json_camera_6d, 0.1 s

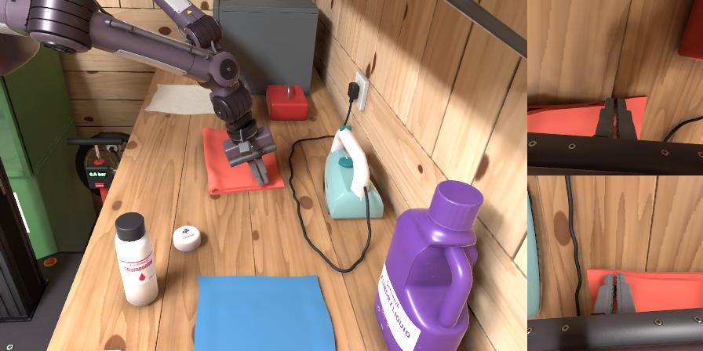R -4 7 990, 30 76 57, -93 35 1, 4. L -64 -151 1227, 30 76 58, 94 -35 -2, 3. Camera 584, 4 -83 -55
{"right": {"position": [-0.004, 0.007, 0.990], "rotation": [0.194, 0.540, -0.819, -0.935, 0.355, 0.012], "gripper": 0.004}, "left": {"position": [-0.064, -0.151, 1.227], "rotation": [-0.191, -0.545, 0.816, 0.936, -0.353, -0.017], "gripper": 0.003}}

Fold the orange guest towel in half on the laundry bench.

{"right": {"position": [0.005, 0.006, 0.993], "rotation": [0.194, 0.539, -0.820, -0.932, 0.361, 0.016], "gripper": 0.000}, "left": {"position": [-0.058, -0.151, 1.228], "rotation": [-0.191, -0.546, 0.816, 0.935, -0.353, -0.017], "gripper": 0.000}}
